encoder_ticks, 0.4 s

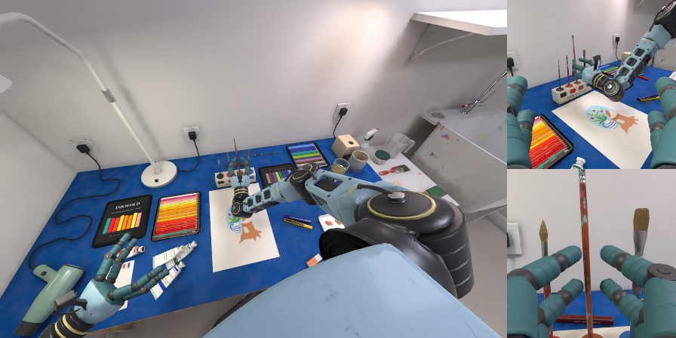R joints 49 27 -106 63 -41 -91 -135, 597 -290 158, 87 -46 20, -47 -88 1, 16, tips 19 -16 131, 19 16 131, -19 16 131, -19 -16 131. L joints -27 50 -8 119 142 -41 -17, 367 118 258, 38 -93 0, -93 -38 0, 112, tips 19 66 131, 19 -66 131, -19 -66 131, -19 66 131. Torso joints 764. Base. Head -34 49. Camera 117 -43 722, 54 -37 -75, -56 -83 0
2602,2355,842,2763,1587,1010,517,16,19,-16,131,19,16,131,-19,16,131,-19,-16,131,1741,2619,1953,3407,3658,1578,1851,112,19,66,131,19,-66,131,-19,-66,131,-19,66,131,764,0,0,2048,1658,2603

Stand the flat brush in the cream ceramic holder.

2591,2395,836,2912,1578,925,457,16,19,-16,131,19,16,131,-19,16,131,-19,-17,131,1741,2619,1953,3408,3658,1578,1851,112,19,66,131,19,-66,131,-19,-66,131,-19,66,131,764,0,0,2048,1658,2603
